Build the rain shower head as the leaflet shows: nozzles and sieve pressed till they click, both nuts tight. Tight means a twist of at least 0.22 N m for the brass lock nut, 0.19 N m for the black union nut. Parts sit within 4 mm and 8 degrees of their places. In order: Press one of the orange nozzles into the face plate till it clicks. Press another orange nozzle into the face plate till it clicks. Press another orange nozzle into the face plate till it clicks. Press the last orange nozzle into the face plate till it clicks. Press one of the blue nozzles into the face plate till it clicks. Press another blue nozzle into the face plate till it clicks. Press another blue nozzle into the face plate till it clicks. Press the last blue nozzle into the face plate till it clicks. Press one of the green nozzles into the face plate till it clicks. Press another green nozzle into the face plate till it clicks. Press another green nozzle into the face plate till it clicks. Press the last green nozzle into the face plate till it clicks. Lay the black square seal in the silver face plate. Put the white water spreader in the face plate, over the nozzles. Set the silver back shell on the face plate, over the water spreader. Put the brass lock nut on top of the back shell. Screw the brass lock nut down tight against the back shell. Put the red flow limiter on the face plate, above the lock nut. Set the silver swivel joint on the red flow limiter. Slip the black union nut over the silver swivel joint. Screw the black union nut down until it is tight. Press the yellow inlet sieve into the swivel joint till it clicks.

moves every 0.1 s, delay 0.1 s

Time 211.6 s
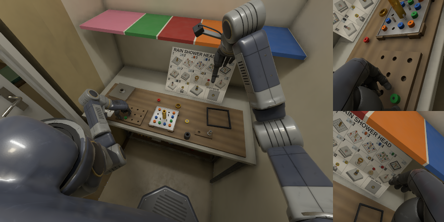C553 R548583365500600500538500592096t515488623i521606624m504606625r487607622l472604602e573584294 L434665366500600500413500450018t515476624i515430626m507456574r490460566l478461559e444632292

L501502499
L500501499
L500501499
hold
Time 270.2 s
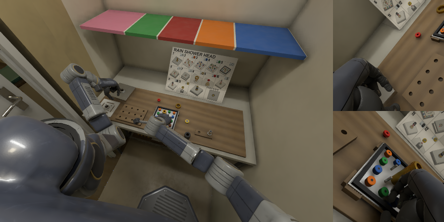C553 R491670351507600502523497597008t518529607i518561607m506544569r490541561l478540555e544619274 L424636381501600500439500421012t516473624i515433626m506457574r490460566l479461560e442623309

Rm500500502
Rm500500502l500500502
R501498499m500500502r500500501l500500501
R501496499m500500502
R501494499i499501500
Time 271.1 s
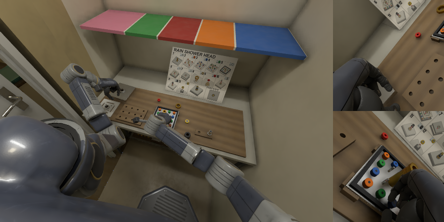C553 R491667351507600502523497597006t518532606i518562608m506544573r490540566l479539560e545618275 L424636381501600500439500421012t516473624i515433626m506457574r490460566l479461560e442623309

R500498499m500500501
hold
hold
R500498497
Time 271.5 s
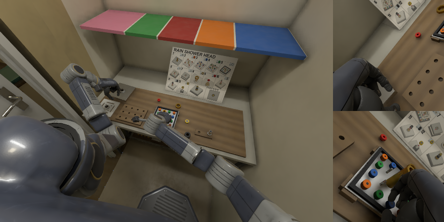C553 R491666351507600502523497597006t518532606i518562607m506544574r490540566l479539560e545618275 L424636381501600500439500421012t516473624i515433626m506457574r490460566l479461560e442623309

R499497495
R498498494
R498498495
R499498496
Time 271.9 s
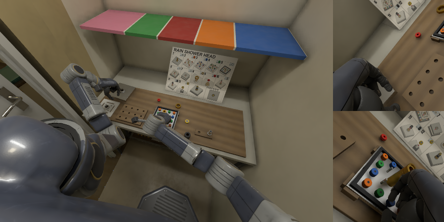C553 R490665349507600502523497597006t518532606i518563607m506544574r490540566l479539560e545619274 L424636381501600500439500421012t516473624i515433626m506457574r490460566l479461560e442623308

hold
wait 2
Lt499501501i500498501m500500501
Lt499509502i500489502m500499509
Lt499523502i501479501m499486534
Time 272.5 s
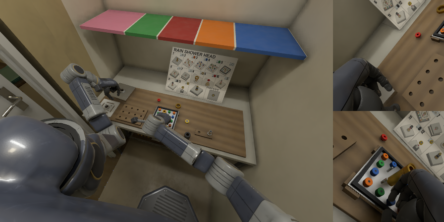C553 R490665349507600502523497597006t518532606i518563607m506544574r490540566l479539560e545619274 L424636381501600500439500421014t515473625i515432626m506457575r490460566l479461560e442623308

Lt500532500i505472500m498463547
Lt501529497i507473497m500447538
Lt501519497i506483497m501455517
Li504492498m502471503
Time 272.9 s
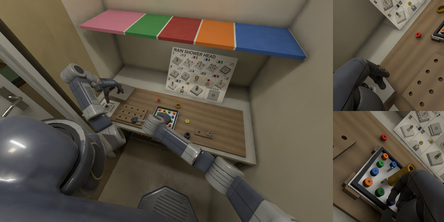C553 R490665349507600502523497597006t518532606i518563607m506544574r490540566l479539560e545619274 L424636381501600500439500421075t515503625i520402627m505423623r490460566l479461560e442623308

Lt500503499m501486500
hold
R501496499t499491501i499508500 L500499499t500490501i500508500m500511499
R501490498t497485502i498517502 L498500499500499500500t500484501i500512500m500512499
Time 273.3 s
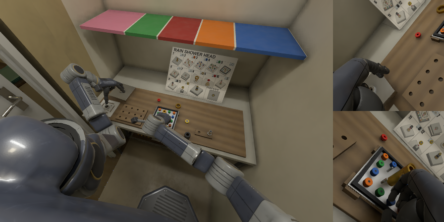C553 R490665349507600501523497597007t518532606i518563607m506544574r490540566l479539560e545619274 L424637381501600500439500421096t515511623i524396625m506394626r490460566l479461560e442623308

R502481496t498485502 L495502500500497500500t500485501i500512500m500511500
R504471494t499490501 L491504502500496500500t499488500i500511500m500512500
R507467494 L488506503500495500500i500512500m500512500
R509469495 L486507503501493500500t500494500i500505500m500511500
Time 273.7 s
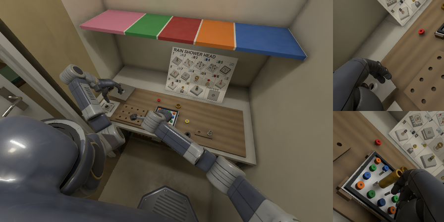C553 R491655348506600502523497597031t515515608i516579609m506544574r490540566l479539560e546618275 L421638382501600500442500418066t515493624i523412625m506412625r490460566l479461560e442623309

R516476496 L485508504501492501500t500495500i500505500m500505500
R525485497500499500500 L485508504500493501500t500499500i500501500m501500500
R533492498499498501500 L484507504500493500500t500494500i500505500m500502500r500500499l500500499
R536494498499498501500e524507491 L484506504501492500500t500498500i500502500m500501500r500499500l501500500
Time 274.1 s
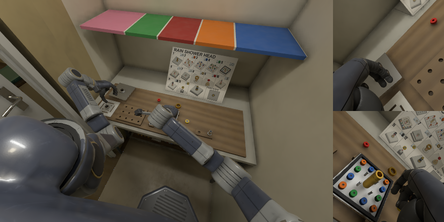C553 R498646347506600502523497597032t516514608i516579609m506544574r490540566l479539560e551619274 L415642384500600500450500413055t515489624i523418625m506419625r490460566l479461560e441623308

R537494498500498501500 L484507504501492501500t500495500i500502500m500503500r500500499
R537495497500498501500 L484507504500493501500t500501500i500499500m499500500r500500501
R536495497 L484507504500493500500m500499500
R536496498499499501500 L484508503500493500500m500499500
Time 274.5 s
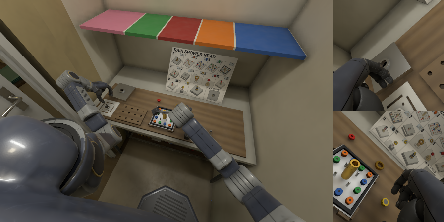C553 R516644346504600501520498598032t516514608i516579609m506544574r490540566l479539560e560623269 L406646387500600500462500407050t515485624i523420625m506420625r490460566l479461560e439622309

R536497498499498501500 L486511503500494501500
R536498498500498501500 L489512503501495501500
R536497497500498501500 L491513502501496500500
R537495497500498501500 L492515501
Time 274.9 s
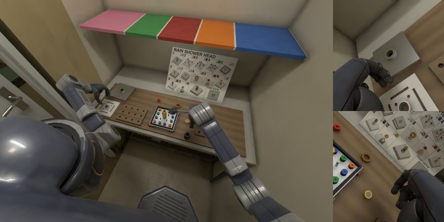C553 R532643346502600501517499599032t516514608i516579609m506544574r490540566l479539560e567626262 L401651389500600500470500405052t515487624i523420625m506419625r490460567l479461560e437621309

R537495497e514501490 L493515500
R536496497499499501500 L496513500
R530497497499498501500 L498509499
R522499497 L499505499
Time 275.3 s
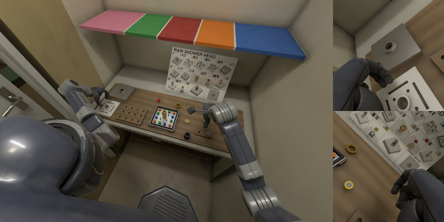C553 R547641345501600500514500599032t516514608i516579609m506544574r490540566l479539560e572627257 L398658390501600500471500404052t515487624i523420625m506419625r490460567l479461560e436621309

R513499497 L500502499
hold
hold
hold
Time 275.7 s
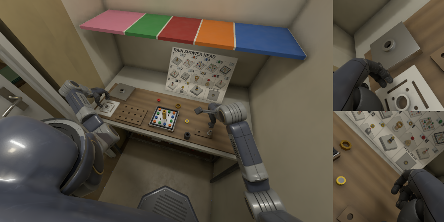C553 R552641344501600500514500599032t516514608i516579609m506544574r490540566l479539560e574628255 L397659390500600500471500404052t515487624i523420625m506419625r490460567l479461560e436621309

L500504498t500498500i500501500m500501500r500500499
L500508498t501491499i500504500m500504499r500500498l500500499
L500510498t500498500i500501500m500501500r500500499l499500500
L499511498t500491499i500505499m500505499r500500499l500500499
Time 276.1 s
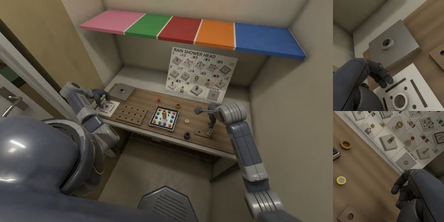C553 R552641344501600500514500599032t516514608i516579609m506544574r490540566l479539560e574628255 L397661390500600500471500404045t515482624i523422625m506422625r490460565l479461559e436622308

L500510498t500501500i500502500m500502500r500500501l500500501
L501508498t500495500i500503500m500502500r499500500l500499500
Lt500504501i500499501r500500501l500500501
hold
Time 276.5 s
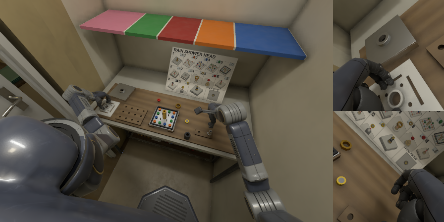C553 R552641344501600500514500599032t516514608i516579609m506544574r490540566l479539560e574628255 L397666389500600500471500404040t515480624i523424625m506424625r490460566l479461560e436622308

hold
L500499499
hold
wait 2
L500500499
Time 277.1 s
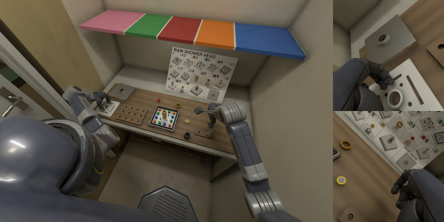C553 R552641344501600500514500599032t516514608i516579609m506544574r490540566l479539560e574628255 L397666389500600500471500404044t515483625i523423626m506424625r490460566l479461560e436622307

L500501498
hold
L500500498
L500501499
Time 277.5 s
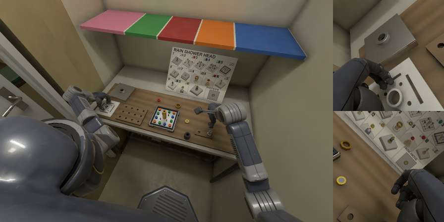C553 R552641344501600500514500599032t516514608i516579609m506544574r490540566l479539560e574628255 L397667389500600500471500404044t515483625i523423626m506424625r490460566l479461560e436622307

L501501499
L501500499
L501501499
L501501498
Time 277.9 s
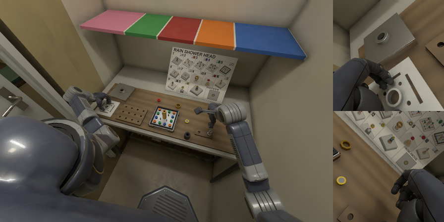C553 R552641344501600500514500599032t516514608i516579609m506544574r490540566l479539560e574628255 L397668389500600500471500404044t515483625i523423626m506424625r490460566l479461560e436622307

L501501498
hold
L500501499
L500501499
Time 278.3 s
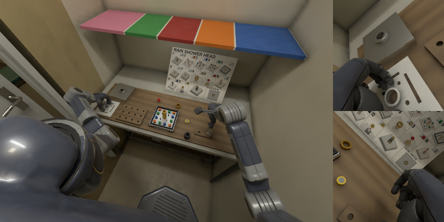C553 R552641344501600500514500599032t516514608i516579609m506544574r490540566l479539560e574628255 L397668389500600500471500404044t515483625i523423626m506424625r490460566l479461560e436622307

L501499499
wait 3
Lt500500499i500501499
hold
Lt500496500i500503500m500502501
Lt500495500i500504500m500504500
Lm500505500
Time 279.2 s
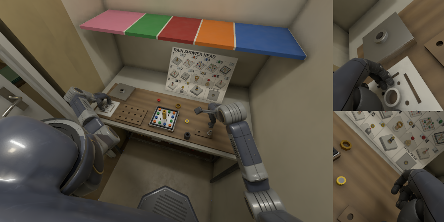C553 R552641344501600500514500599032t516514608i516579609m506544574r490540566l479539560e574628255 L397669389500600500471500404042t515482624i523425625m506424625r490460566l479461560e436622307

Lt500496500i500505500m500505500
Lt500496500m500505500
Li500504500m500505500
Lt500496500i500505500m500501500
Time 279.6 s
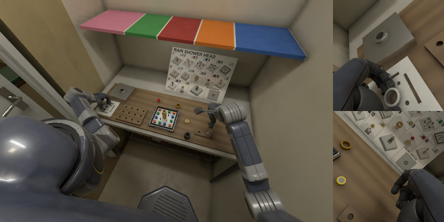C553 R552641344501600500514500599032t516514608i516579609m506544574r490540566l479539560e574628255 L397669389500600500471500404031t515477624i523430625m506430625r490460566l479461560e436622307

Lt499500500i501500500m500501500
Lt500495499i500501500m500502499r500500499l500500499
Lt500491498i499503499m500505498r500500497l500500497
Lt501489498i499505499m500506498l501500497
Lr500500497
Lt501489497i499506498m500507498r500500497l501499497
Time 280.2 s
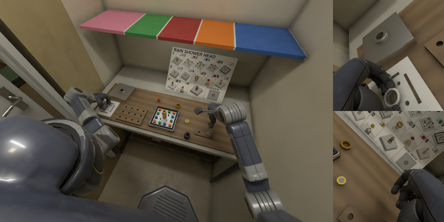C553 R552641344501600500514500599032t516514608i516579609m506544574r490540566l479539560e574628255 L397669389500600500471500404028t515475624i523432625m506432625r490460564l479461558e436622307

hold
Lr500500497l500500498
Li500505499r500500497l500500498
hold
L500498499r500499497l500499498
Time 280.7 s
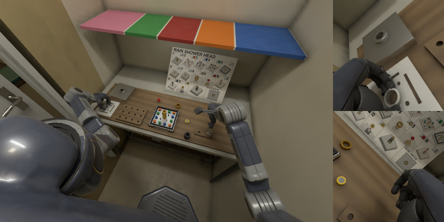C553 R552641344501600500514500599032t516514608i516579609m506544574r490540566l479539560e574628255 L397669389500600500471500404027t516475624i524432625m506432625r490460559l479460554e436622307

hold
hold
L500496499t500489498r499499499l500499499
L500495499
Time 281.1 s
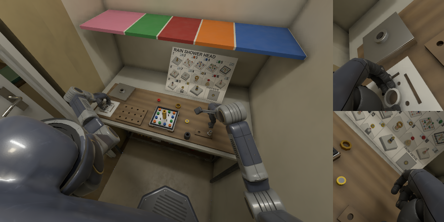C553 R552641344501600500514500599032t516514608i516579609m506544574r490540566l479539560e574628255 L397668389500600500471500404027t516475624i524432625m507432625r490459557l479460552e436622307

L501493499
L501492499r500498499l500499499
L501491498
L500489498
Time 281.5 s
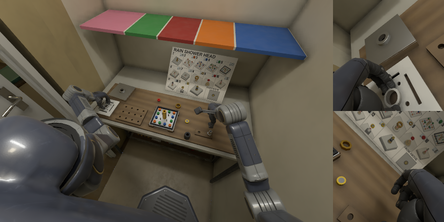C553 R552641344501600500514500599032t516514608i516579609m506544574r490540566l479539560e574628255 L397666389500600500471500404027t515475624i524433625m507432625r490457556l478458551e436622307

L500489498
L500488498
L501491499
L501493499
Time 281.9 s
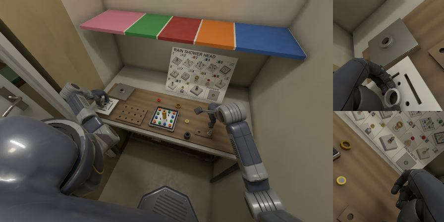C553 R552641344501600500514500599032t516514608i516579609m506544574r490540566l479539560e574628255 L397661389500600500471500404027t515475624i524433625m507432625r490457556l478458551e436622308

hold
L500498499
hold
hold
L505495498t502488497
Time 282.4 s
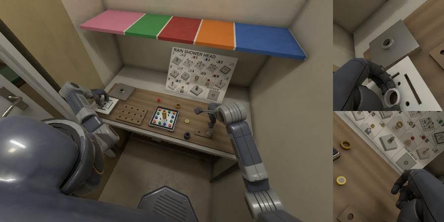C553 R552641344501600500514500599032t516514608i516579609m506544574r490540566l479539560e574628255 L397660389500600500471500404027t515475624i524433625m507432625r490457556l478458551e436622308

L511490496
L518484494
L523479493
L526477493
